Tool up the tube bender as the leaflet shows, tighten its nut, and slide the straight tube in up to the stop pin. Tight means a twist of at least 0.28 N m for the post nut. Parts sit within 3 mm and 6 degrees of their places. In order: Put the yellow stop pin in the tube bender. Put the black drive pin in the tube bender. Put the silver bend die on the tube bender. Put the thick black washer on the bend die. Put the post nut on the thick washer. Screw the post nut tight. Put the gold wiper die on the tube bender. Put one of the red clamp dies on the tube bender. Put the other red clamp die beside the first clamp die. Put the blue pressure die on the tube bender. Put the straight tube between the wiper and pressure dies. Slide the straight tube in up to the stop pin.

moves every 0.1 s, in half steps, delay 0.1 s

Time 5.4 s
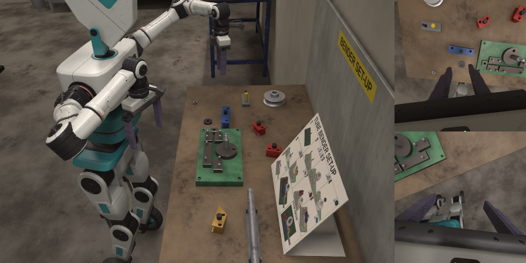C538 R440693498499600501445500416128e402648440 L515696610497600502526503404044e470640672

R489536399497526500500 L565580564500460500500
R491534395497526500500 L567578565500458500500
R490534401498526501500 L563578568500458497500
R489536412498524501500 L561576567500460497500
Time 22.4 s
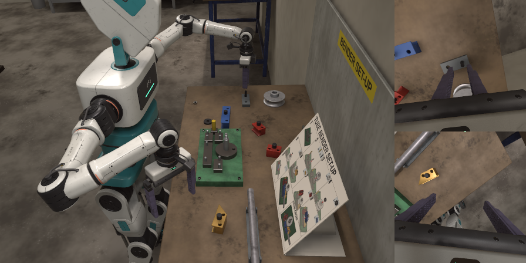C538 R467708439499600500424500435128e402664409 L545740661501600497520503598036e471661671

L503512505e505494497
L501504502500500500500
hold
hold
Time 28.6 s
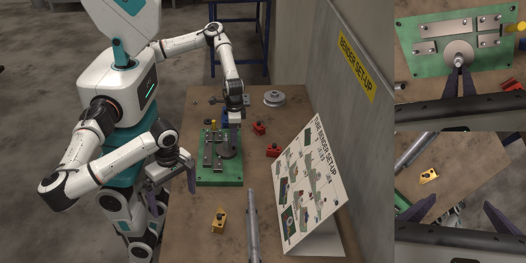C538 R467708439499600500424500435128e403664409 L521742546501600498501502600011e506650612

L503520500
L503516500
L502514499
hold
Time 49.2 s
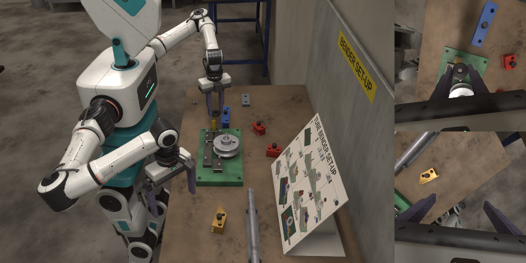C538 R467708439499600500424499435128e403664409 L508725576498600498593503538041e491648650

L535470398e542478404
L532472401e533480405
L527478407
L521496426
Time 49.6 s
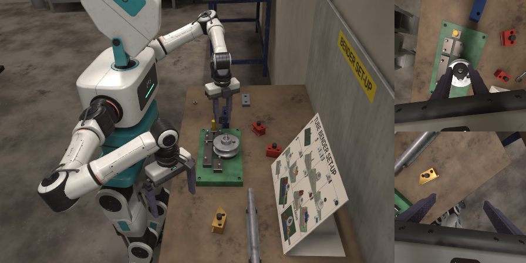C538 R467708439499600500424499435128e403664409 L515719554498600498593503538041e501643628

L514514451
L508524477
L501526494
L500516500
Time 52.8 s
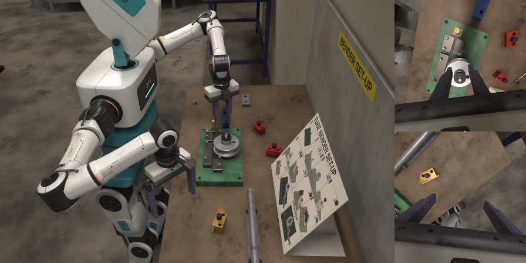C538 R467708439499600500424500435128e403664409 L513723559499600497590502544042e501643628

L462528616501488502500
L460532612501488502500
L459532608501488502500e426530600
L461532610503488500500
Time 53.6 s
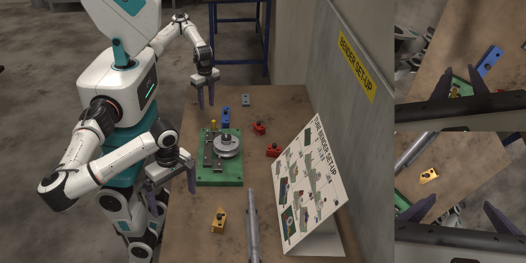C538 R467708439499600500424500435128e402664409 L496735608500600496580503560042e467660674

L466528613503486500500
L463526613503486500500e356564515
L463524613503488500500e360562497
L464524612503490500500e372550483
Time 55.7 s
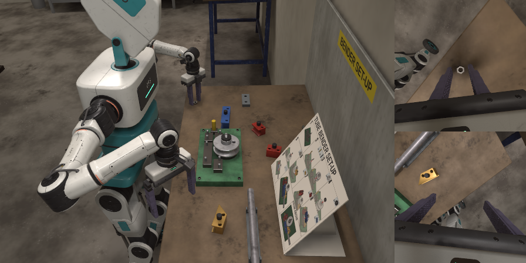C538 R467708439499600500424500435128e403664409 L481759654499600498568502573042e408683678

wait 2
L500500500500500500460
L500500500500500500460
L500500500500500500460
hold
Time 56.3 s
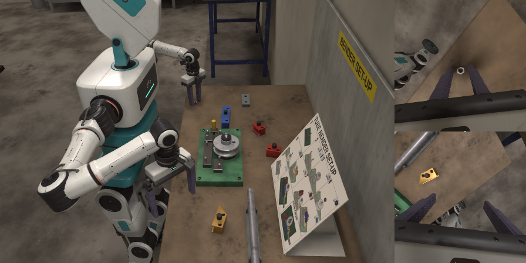C538 R467708439499600500424500435128e403664409 L481760654500600498568502573042e408683678

L500500500500500500464
hold
hold
hold
L500492500
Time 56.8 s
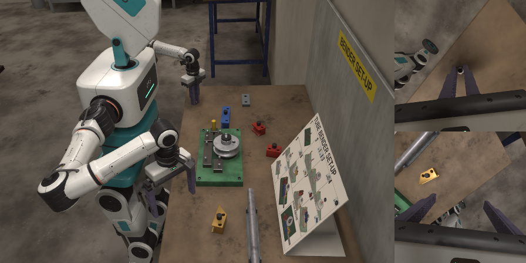C538 R467708439499600500424500435128e403664409 L481760654500600498568502573018e408683678

L500478503
L500466503
L500458500e499504498
L500460500e499506498
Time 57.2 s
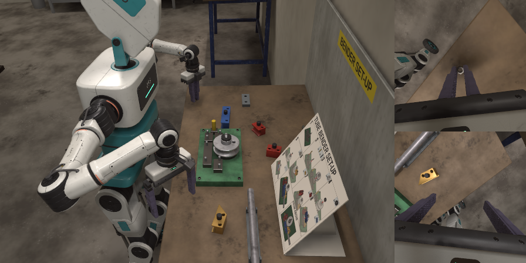C538 R467708439499600500424500435128e403664409 L481754655500600497568502573018e408682678

L500468500
L500482500
L500494500
hold
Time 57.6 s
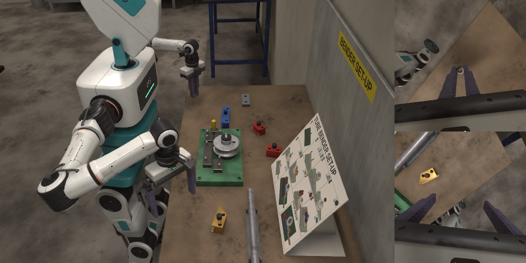C538 R467708439499600500424500435128e403664409 L481748655500600498568502573018e407683678

hold
L507494483500490500500
L515488462500480500500
L523480436500468500500
L530474415498456501500e591482521
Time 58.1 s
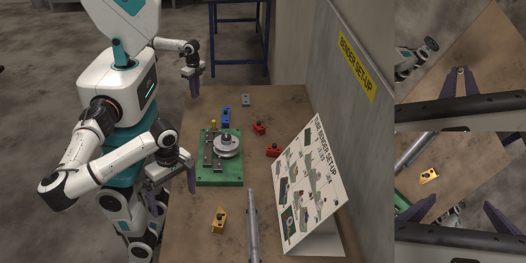C538 R467708439499600500424500435128e403664409 L482747651500600498563502578018e411682679

L533468398498450501500e614474519
L534464389499446498500
L536464386499442498500
L538466384497442500500
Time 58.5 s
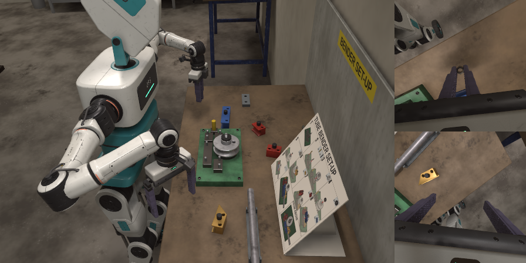C538 R467708439499600500424499435128e403664409 L487740630501600498531501595018e436675682

L543464388497442500500
L542462391497442500500
L540464388497442500500
L536466383497444500500e606432407
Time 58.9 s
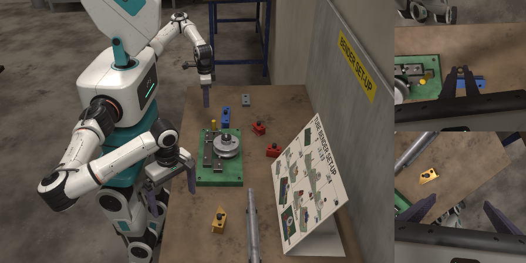C538 R467708439499600500424499435128e403664409 L494732606502600499487501599018e469657672

L538466382497444500500e589438401
L540466385496442498500e573450399
L540466388496442498500e560458398
L538464389497444500500e549462396
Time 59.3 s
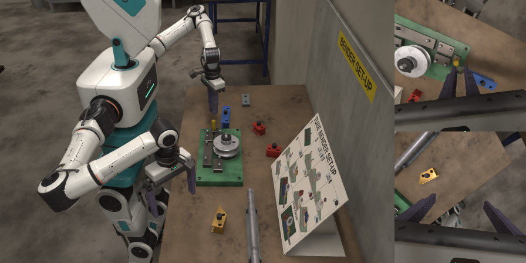C538 R467708439499600500424499435128e403664409 L501725581502600500447501585018e490643650

L538466392497444500500
L539468396497448500500
L533472415497456500500
L525480435499464498500
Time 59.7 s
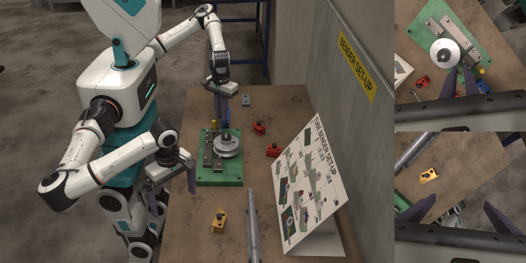C538 R467708439499600500424499435128e403664409 L508718556502600501417501556018e499636627

L515496460499476498500
L506508478499488498500
L504508492
hold
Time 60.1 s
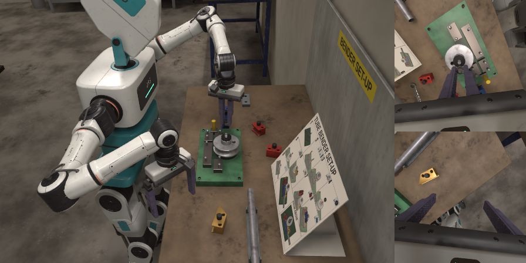C538 R467708439499600500424500435128e403664409 L511716545502600501408502539018e500635616

hold
hold
L498518497
L497534495
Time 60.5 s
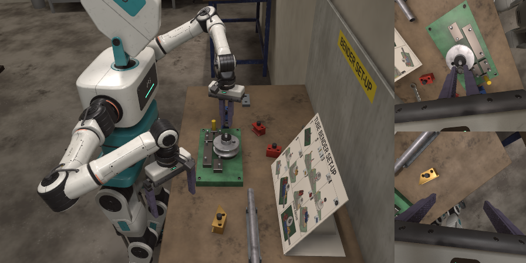C538 R467708439499600500424500435128e403664409 L511717545503600500408503539018e500635616

L497540495
L498538497
L499532498
L503522500
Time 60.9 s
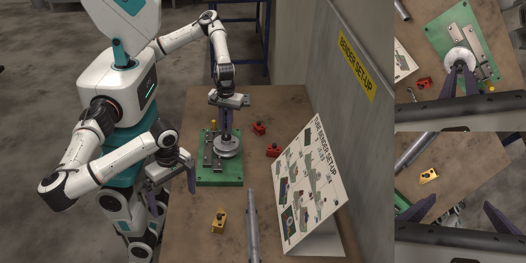C538 R467708439499600500424500435128e403664409 L510725544503600501408502539018e502638615

L501518502
L501516502
hold
hold
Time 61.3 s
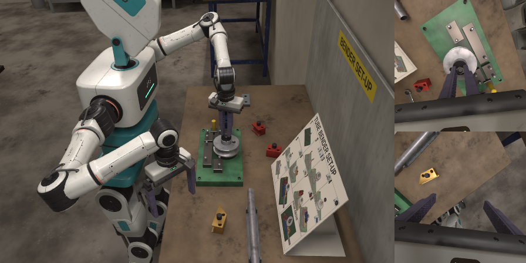C538 R467708439499600500424500435128e403664409 L510729544503600500408502539018e503640614

L502504499499544498500
L502504499499588498500
L502504496500602500500
L502504496500604500500e504514502
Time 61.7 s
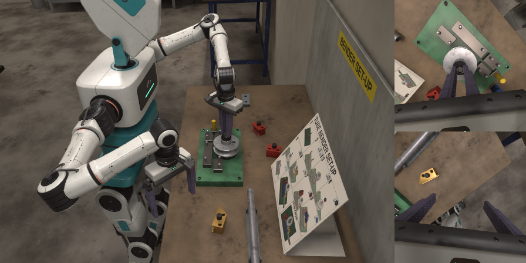C538 R467708439499600500424500435128e403664409 L511729545503600499432502573018e504642615

L502504496499606498500
L502504496499606498500
L502504496498606501500
L500504497498606501500
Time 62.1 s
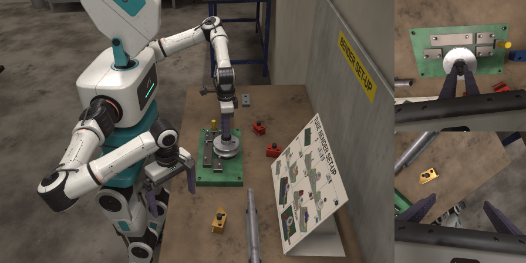C538 R467708439499600500424500435128e403664409 L514729546501600498504502600018e504645616

L500504497497606500500
L500504497499606498500e503510500
L499504496499606498500
L499504496498606501500
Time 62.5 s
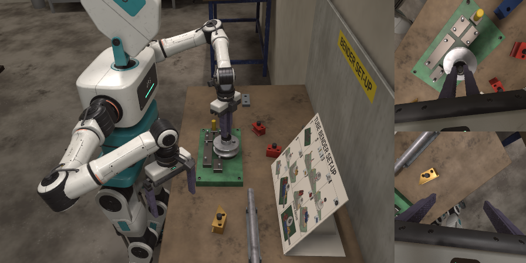C538 R467708439499600500424500435128e403664409 L516729545500600498574502567018e505649616

L499504496498606501500
L499504496498606501500
L499504496498606501500
L498504494498606501500e502508499
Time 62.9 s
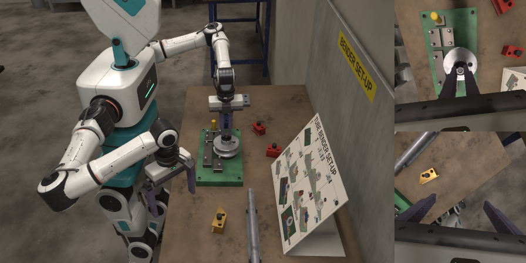C538 R467708439499600500424500435128e403664409 L517729543497600499600502494018e506652617

L498504494500606500500
L498504494498606501500
L498504494498606501500
L498504494498606501500
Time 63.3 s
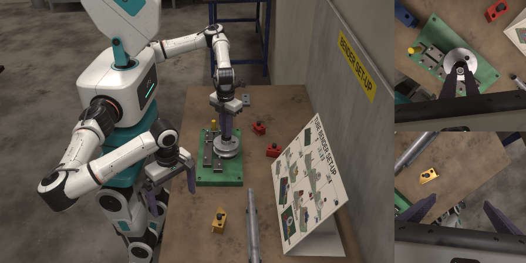C538 R467708439499600500424500435128e403664409 L516729540497600501566503425018e506654617

L498504494498606501500
L498504494498606501500e501508502
L499504496498606501500
L499502496498606501500
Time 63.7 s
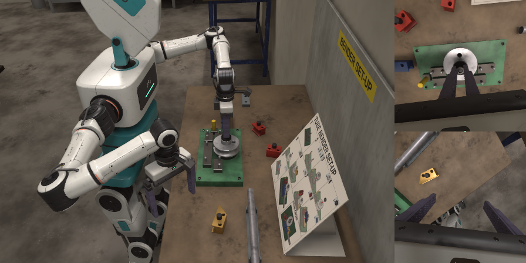C538 R467708439499600500424500435128e403664409 L514729539499600503493503400018e507656617

L499504496498606501500
L499504496500606500500
L498504497500606500500e500502500
L499504498498598501500
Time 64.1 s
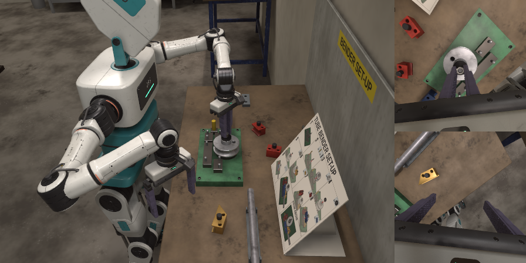C538 R467708439499600500424500435128e403664409 L511729541501600503424503435018e507658617

L499504498498562501500
L499504498500524500500
hold
hold
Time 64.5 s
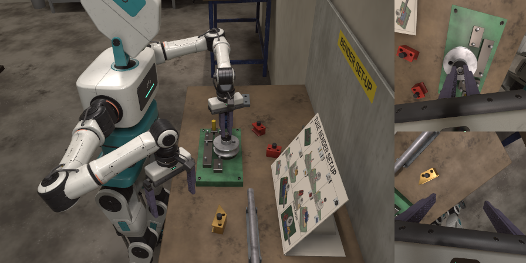C538 R467708439499600500424500435128e403665409 L510729542502600502405503468018e507658618

L499504498498500501514
L499504498498500501513
L499504498500500500500
hold
L499500498500492500500
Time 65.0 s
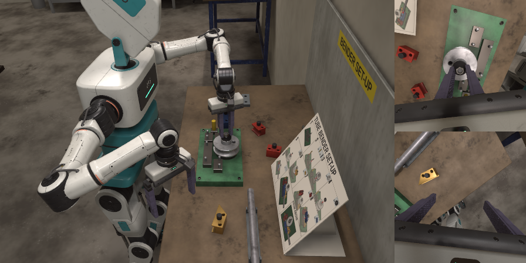C538 R467708439499600500424500435128e403665409 L510730542502600502405502467032e507658618

L499498498500456500500
L500498500500416500500
L502500499500398500500
L502500499498394501500
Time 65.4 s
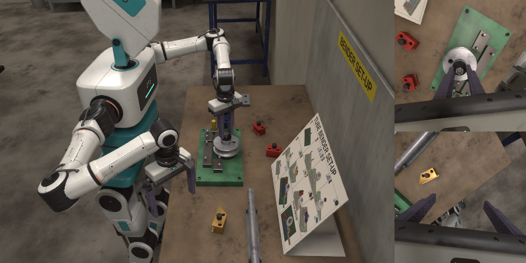C538 R467708439499600500424500435128e403665409 L511730540501600503421503439031e507658617

L499498498498394501500e498488501
L498500501500394500500
L500500500500394500500
L502502499500394500500
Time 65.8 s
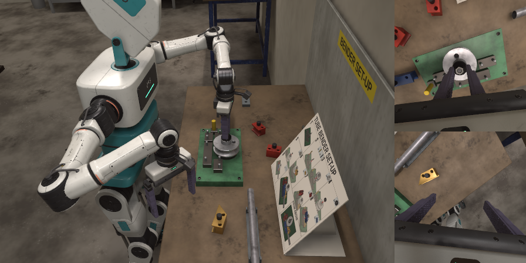C538 R467708439499600500424500435128e403664409 L513729539499600502490502401031e507656617

L500500500500394500500
L500500500500394500500e498488501
L500500500498394501500
L500500500498394501500
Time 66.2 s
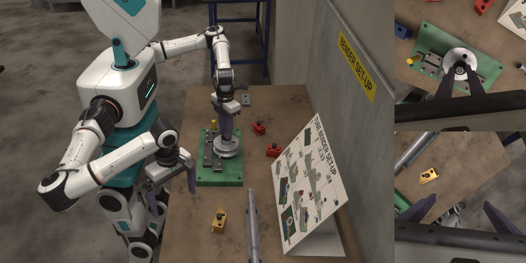C538 R467708439499600500424500435128e403664409 L516730540498600501565502424031e506654617

L501502502500394500500e497488500
L501500502500396500500
L500498500500396500500
L500500500500394500500
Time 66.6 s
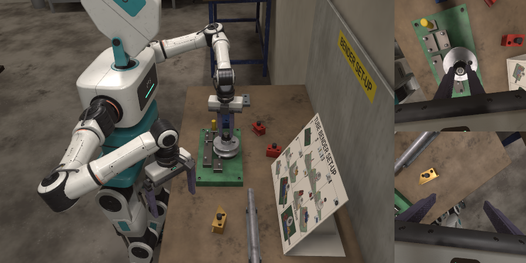C538 R467708439499600500424500435128e403665409 L517730542498600498600502494031e506652617

L500500500500394500500e498484497
L502498499498394501500
L502498499498394501500
L500502500500394500500
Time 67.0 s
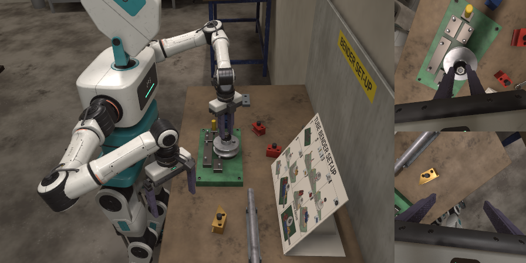C538 R467708439499600500424500435128e403664409 L516729545499600497574503567031e505649616

L500500500500394500500e495482494
L500498500500394500500
L500498500500394500500
L500500500501394502500
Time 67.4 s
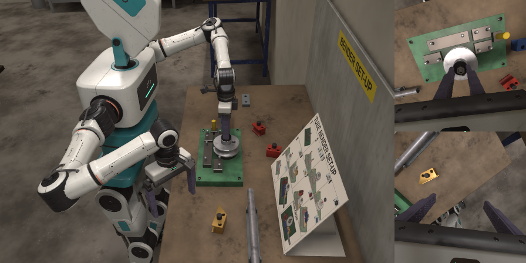C538 R467708439499600500424500435128e403665409 L514729546502600497502503600031e505646616

L500502500501394502500
L503502500500402500500
L501500502500440500500
L500500500500480500500
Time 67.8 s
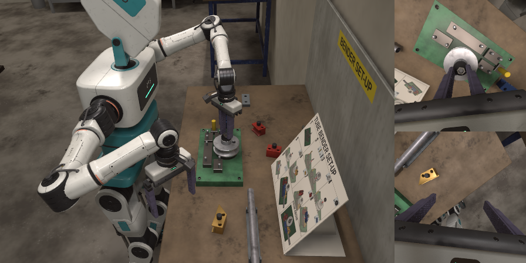C538 R467708439499600500424500435128e403664409 L512730545503600499431503572031e504644615

hold
L500500500500500500469
hold
hold
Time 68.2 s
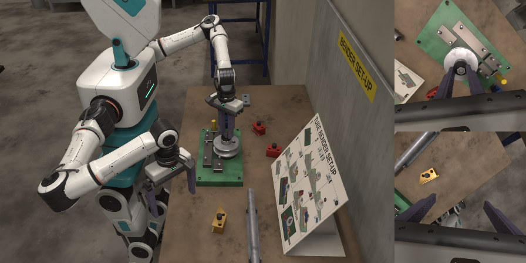C538 R467708439499600500424500435128e403664409 L511730545503600499424503565031e504643615

hold
hold
hold
L503500498499508498500
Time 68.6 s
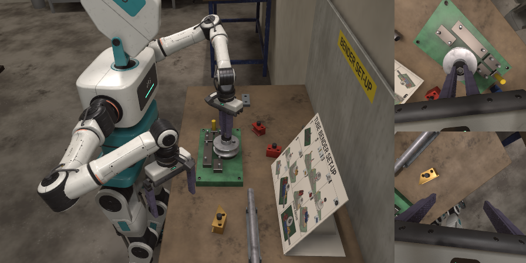C538 R467708439499600500424500435128e403664409 L511730545502600500424502565018e504643615

L503500498499546498500e500500500
L503502498499586498500
L502500496499604498500
L500500497499608498500
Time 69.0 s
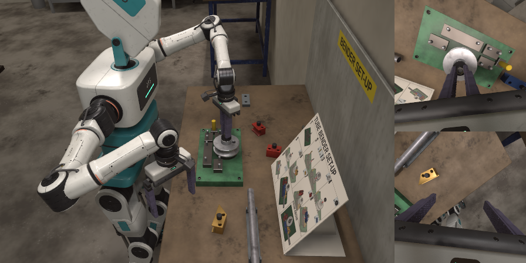C538 R467708439499600500424500435128e403664409 L512730546502600499459502591018e504644615

L500500497497608500500
L500500497500608500500
L500500497499608498500
L500500497497608500500e502510506
